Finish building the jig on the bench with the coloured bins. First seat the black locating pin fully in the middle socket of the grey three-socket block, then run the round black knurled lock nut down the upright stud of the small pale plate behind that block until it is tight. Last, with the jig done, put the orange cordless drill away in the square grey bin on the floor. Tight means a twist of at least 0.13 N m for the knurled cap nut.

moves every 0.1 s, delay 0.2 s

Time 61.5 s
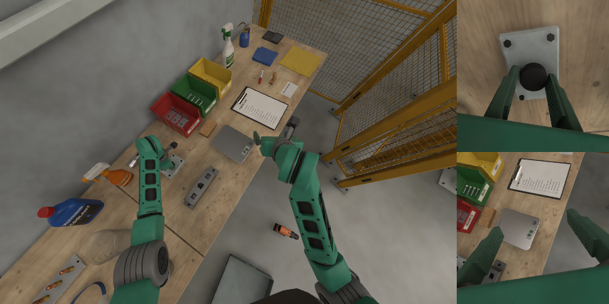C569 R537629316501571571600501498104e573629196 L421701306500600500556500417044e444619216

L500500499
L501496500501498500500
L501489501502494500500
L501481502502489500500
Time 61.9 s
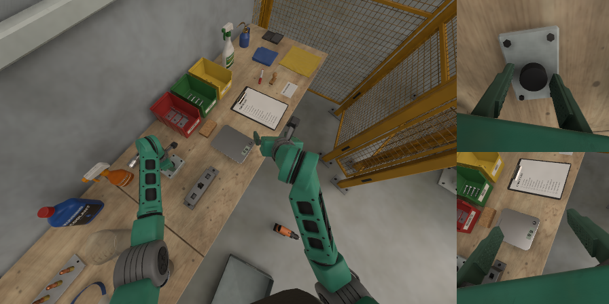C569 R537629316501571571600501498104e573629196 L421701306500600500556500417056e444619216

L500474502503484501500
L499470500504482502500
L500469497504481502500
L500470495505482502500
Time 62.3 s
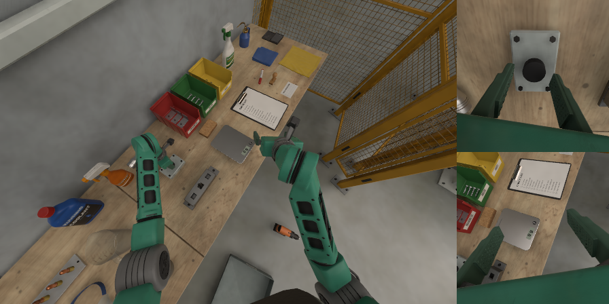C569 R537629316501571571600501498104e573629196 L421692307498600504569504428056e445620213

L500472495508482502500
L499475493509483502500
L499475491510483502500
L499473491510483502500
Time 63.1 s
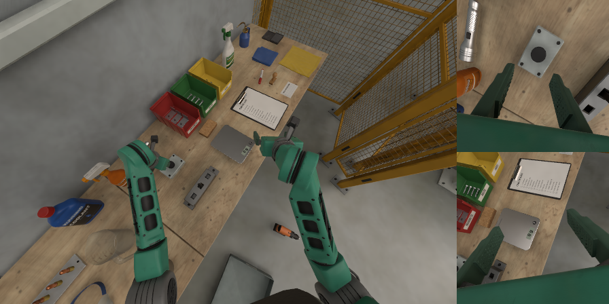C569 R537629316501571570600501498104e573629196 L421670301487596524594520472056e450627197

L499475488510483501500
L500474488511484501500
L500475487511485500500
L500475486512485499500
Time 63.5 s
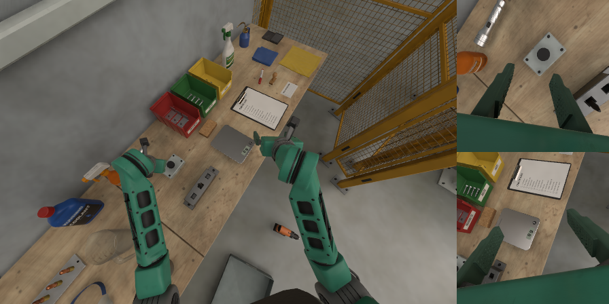C569 R537629316501571570600501498104e573629196 L420659297478592533597524498056e452629188

L499474486512485499509
L499474487513485498500
L499474487513485498525
L500475486513486497500
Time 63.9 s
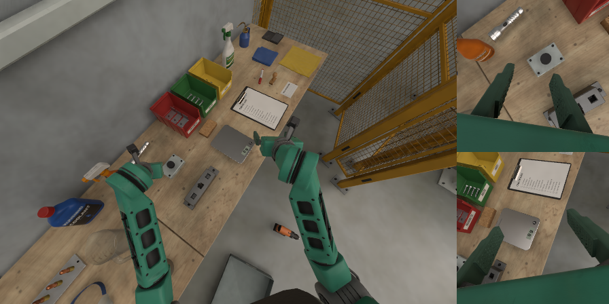C569 R537629316501571570600501498104e573629196 L420649291471585543595522522056e454631179

L500475486514486497539
L500475486514487497500
L500476487513487497531
L500479489511489497500
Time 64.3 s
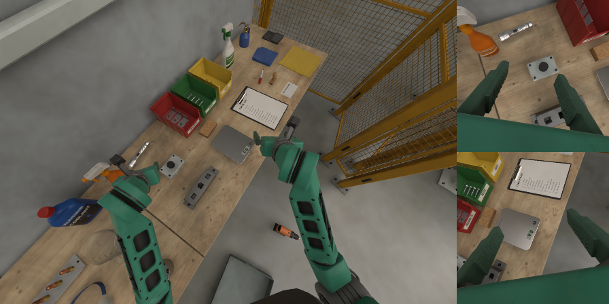C569 R537629316501571570600501498104e573629196 L420639286465577553589511543077e456632170

L500484491509491498500
L499490494505495499500
hold
hold
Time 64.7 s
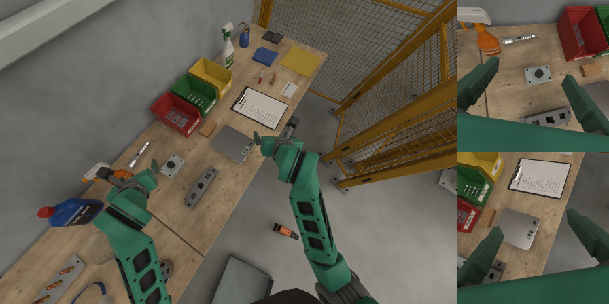C569 R537629316501571570600501498104e573629196 L420631281459571558582501557104e457632163

L500500500500500500500
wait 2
B499496498
B497491494
B495484490
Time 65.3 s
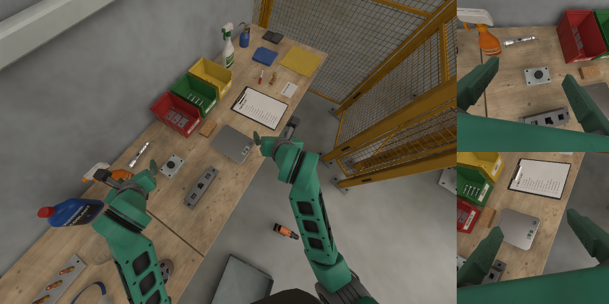C569 R537629316501571571600501498104e573629196 L420630281459570558582500557104e457631162

L501501500 B493478486
B491472482
B489467478
B487461475
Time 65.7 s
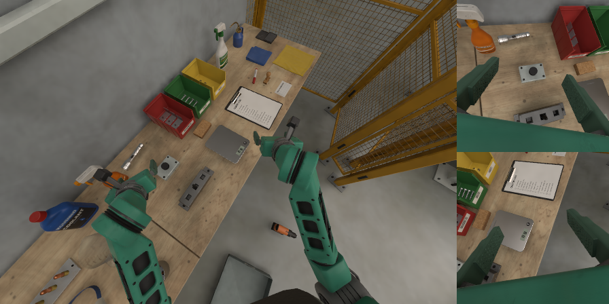C569 R537629316501571571600501498104e573629196 L420630281459570558582500557104e457631162

B484456472
B483451469
B482448466
B480443463
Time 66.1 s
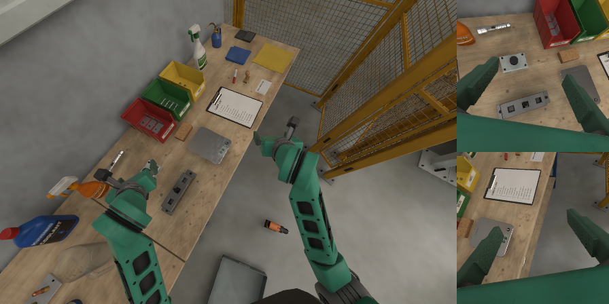C569 R537629316501571571600501498104e573629196 L420630281459570558582500557104e457632162

B479441462
B478437459
B477435457
L501500500 B476434457
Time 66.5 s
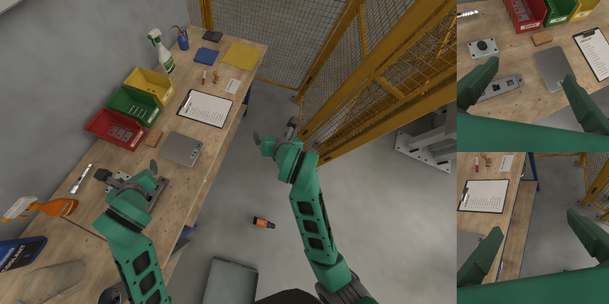C569 R537629316501571571600501498104e573629196 L420630281459570558582500557104e457631162

B475431456
B475431455
B475431455
B475431455
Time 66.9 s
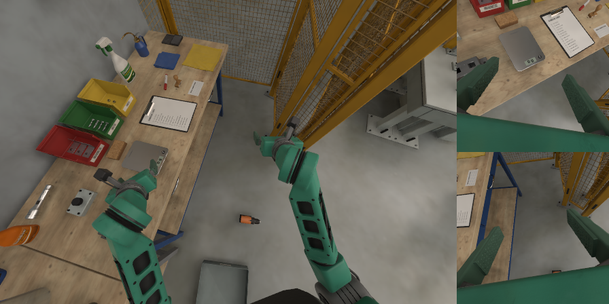C569 R537629316501571571600501498104e573629196 L420630281459570558582500557104e457631162

B476432456
B476433457
B477436458
B478438460
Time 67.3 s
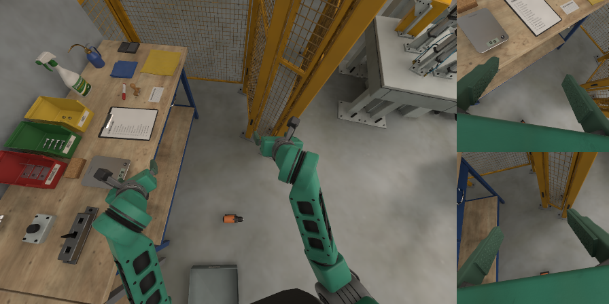C569 R537629316501571571600501498104e573629196 L420630281459570558582500557104e457631162

B479441462
B481445464
B483450467
B484453470
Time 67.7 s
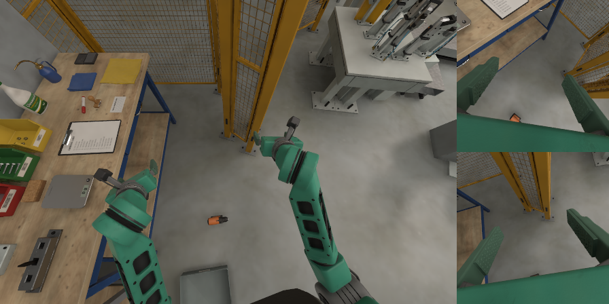C569 R537629316501571571600501498104e573629196 L420630281459570558582500557104e457631162

B485457472
B487463476
B490469480
B492474484
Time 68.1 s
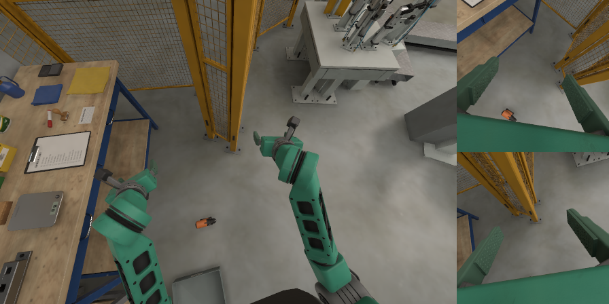C569 R537629316501571571600501498104e573629196 L420630281459570558582500557104e457631162

B493480487
B495486491
B498493495
hold
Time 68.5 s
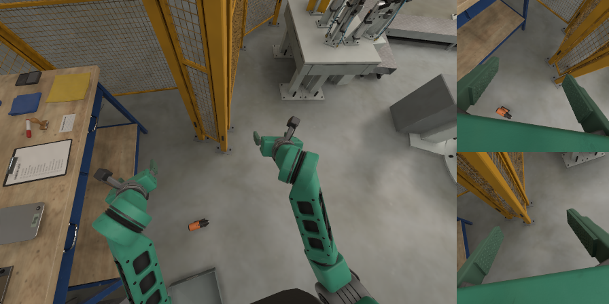C569 R537629316501571571600501498104e573629196 L420630281459570558582500557104e457631162

hold
hold
hold
hold
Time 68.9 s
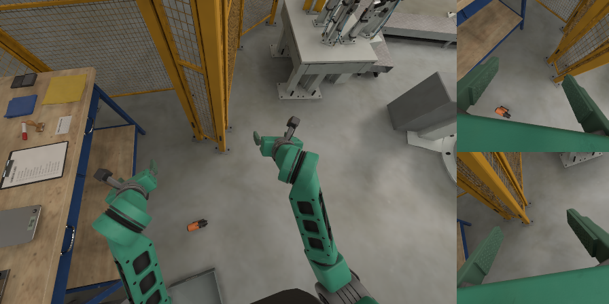C569 R537629316501571571600501498104e573629196 L420630281459570558582500557104e457631162

R500502500 L500502500
R500506500e500506500 L500506500e500506500
R500512500e500512500 L500512500e500512500
R500517500e500518501 L500516500e500518501
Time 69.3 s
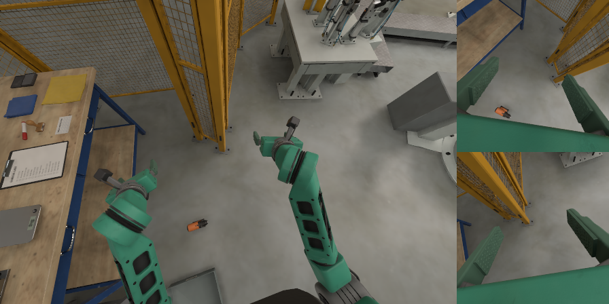C569 R537630316501571571600501498104e573629196 L420631281459570558582500557104e457631162

R500520500e500520500 L500520500e500520500
R500525500e501522499 L500525500e500522498
R500528500e501523498 L500528500e500523497
R500527500e501523498 L500527500e500523498
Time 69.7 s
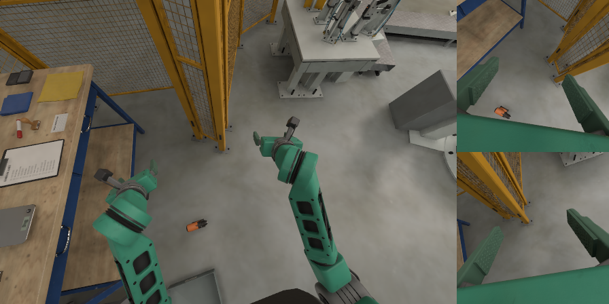C569 R537630316501571571600501498104e573628196 L420631281459570558582500557104e457630162

R500523500e500523499 L500524500e500523499
R500522500e500523500 L500522500e500523500
R500522500e500523500 L500522500e500523500
R500523500e500523500 L500523500e500523500
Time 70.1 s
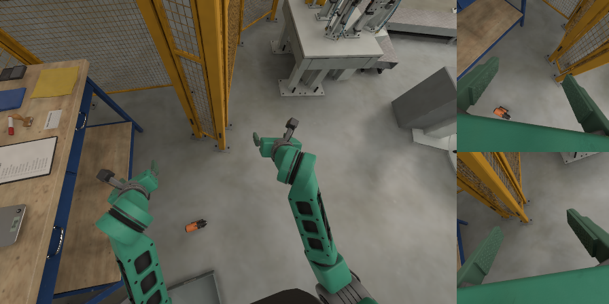C569 R537631316501571571600501498104e573628196 L420632281459570558582500557104e457630161

R500521500e500523500 L500522500e500523500
R500522500e500523500 L500522500e500523500
R500523500e500523500 L500523500e500523500
R500523500e500523500 L500522500e500523500
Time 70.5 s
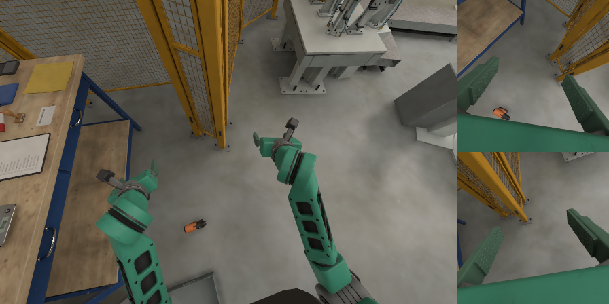C569 R537631316501571571600501498104e573628196 L420632281459570558582500557104e457630161

R500523500e500523500 L500523500e500523500
R500523500e500523500 L500523500e500523500
R500522500e500523500 L500522500e500523500
R500522500e500523500 L500522500e500523500
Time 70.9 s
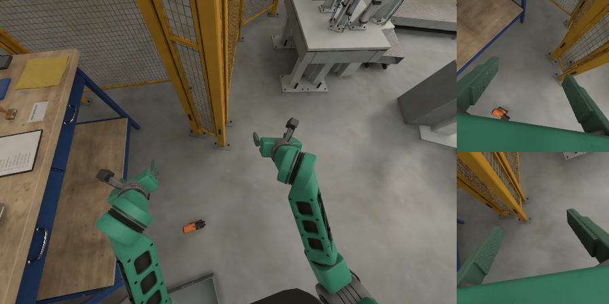C569 R537631316501571571600501498104e573628196 L420632281459570558582500557104e457630161

R500521500e500522500 L500522500e500523500
R500523500e500522500 L500524500e500523500
R500523500e500523500 L500522500e500523500
R500523500e500523500 L500522500e500523500
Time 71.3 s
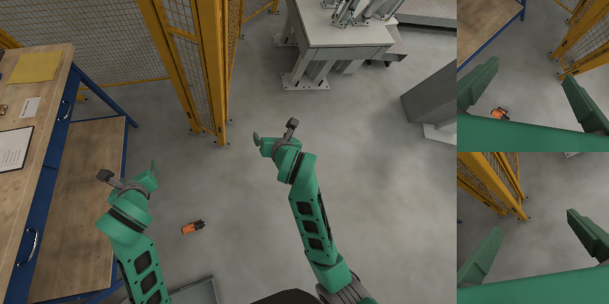C569 R537631316501571571600501498104e573628196 L420632281459570558582500557104e457630161

R500522500e500523500 L500522500e500522500
R500522500e500522500 L500522500e500522500
R500522500e500522500 L500522500e500522500
R500519500e499522501 L500520500e500522501
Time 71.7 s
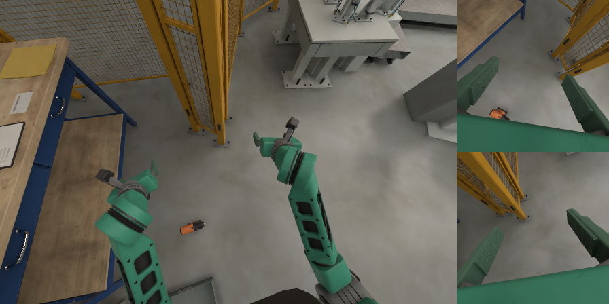C569 R537631316501571571600501498104e573628196 L420632281459570558582500557104e457630161

R500516500e499522503 L500516500e500522503
R500511500e499516503 L500511500e500516503
Le500508501
hold
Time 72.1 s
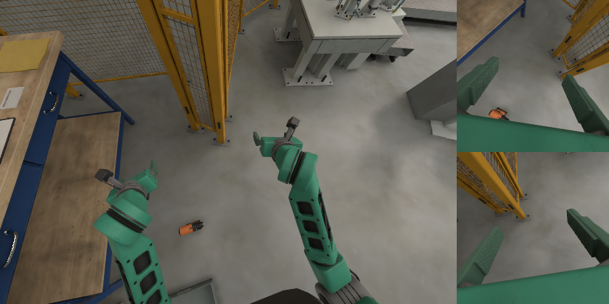C569 R537630316501571571600500498104e573628196 L420630281459570558582500557104e457631162

L500501500
hold
hold
hold
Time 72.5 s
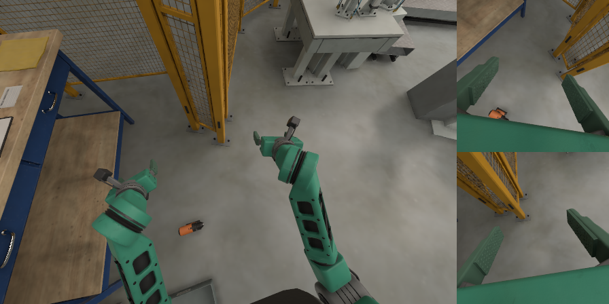C569 R537629316501571571600501498104e573629196 L420630281459570558582500557104e457632162

R500501500 L500501500
R500504500e500503500 L500503500e500504500
R500508500e500508500 L500508500e500508500
R500513500e500514500 L500513500e500514500
R500517500e500518500 L500518500e500518500
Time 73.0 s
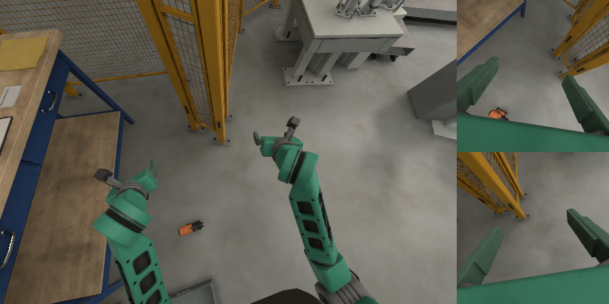C569 R537630316501571571600501498104e573629196 L420630281459570558582500557104e457631162

R500522500e500521499 L500522500e500521499
R500527500e501522498 L500526500e500522498
R500528500e501523498 L500528500e500522497
R500525500e501522499 L500526500e500522498
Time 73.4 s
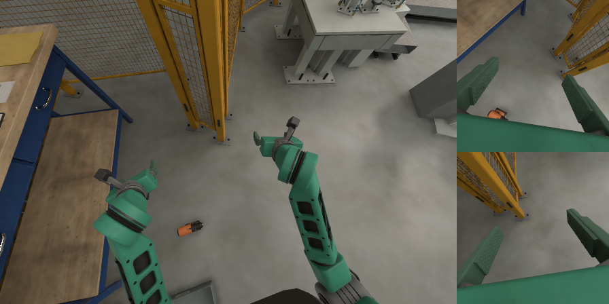C569 R537630316501571571600501498104e573628196 L420631281459570558582500557104e457631162

R500522500e500522500 L500523500e500522499
R500522500e500522500 L500521500e500522500
R500521500e500522500 L500521500e500522500
R500521500e500521500 L500522499e500522500
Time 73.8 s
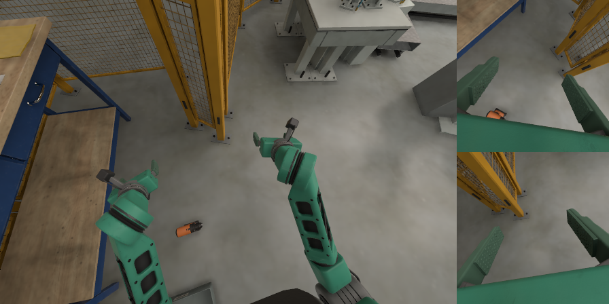C569 R537631316501571570600501498104e573628196 L420632281459570558582500557104e457630161

R500521500e500521500 L500521500e500522500
R500522500e500522500 L500521500e500522500
R500522500e500522500 L500522500e500522500
R500522500e500522500 L500523500e500522500
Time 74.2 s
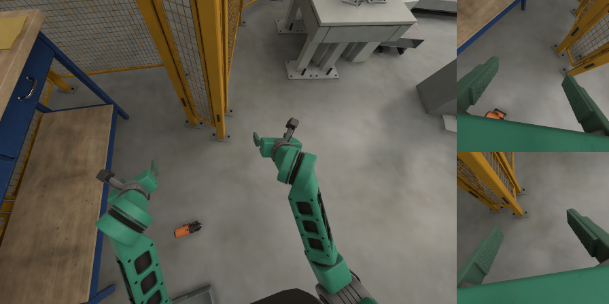C569 R537631316501571571600501498104e573628196 L420632281459570558582500557104e457631161

R500521500e500522501 L500522500e500522500
R500522500e500522500 L500522500e500522500
R500522500e500522500 L500521500e500522500
R500522500e500522500 L500522500e500522500
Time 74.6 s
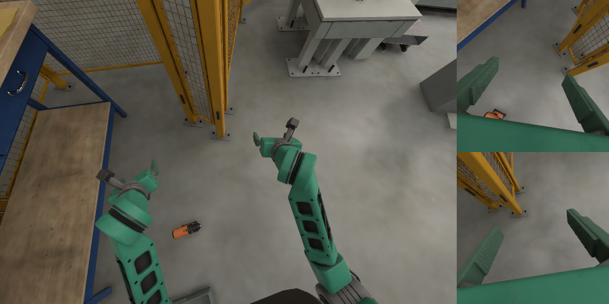C569 R537631316501571571600501498104e573628196 L420632281459570558582500557104e457631161

R500522500e500522500 L500522500e500522500
R500523500e500522500 L500523500e500522500
R500522500e500522500 L500521500e500522500
R500520500e500522501 L500521500e500522501
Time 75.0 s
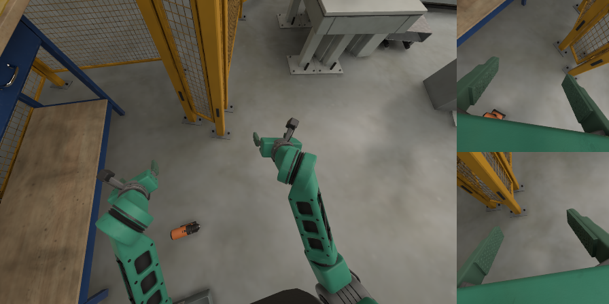C569 R537631316501571571600501498104e573628196 L420632281459570558582500557104e457631161

R500521500e500522500 L500522500e500522500
R500521500e500522500 L500521500e500522500
R500522500e500521500 L500521500e500521500
R500521500e500521500 L500521500e500521500
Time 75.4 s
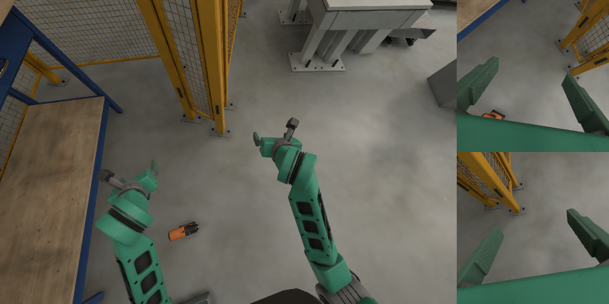C569 R537631316501571571600501498104e573628196 L420632281459570558582500557104e457631161

R499519500e499521501 L500519500e500521501
R500514500e499520503 L500514500e500520503
R500509500e499514503 L500508500e500514503
hold
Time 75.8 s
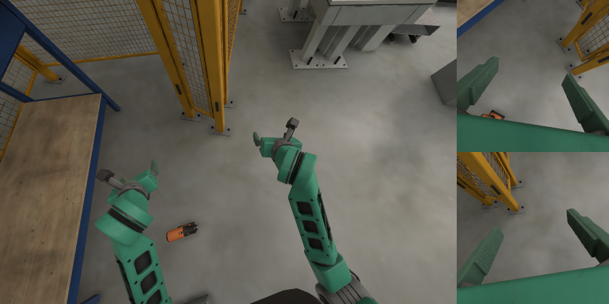C569 R537631316501571571600501498104e573628196 L420631281459570558582500557104e457631161

L500501500
L500501500
R500501500
hold
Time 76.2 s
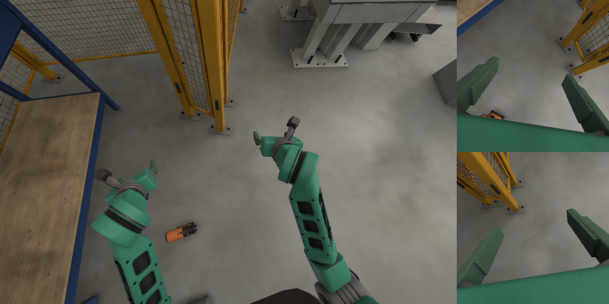C569 R537629316501571571600501498104e573629196 L420630281459570558582500557104e457632162

hold
L500508497500498499500
L500518491499495498500
L501533483498491497500
L501544477497488495500
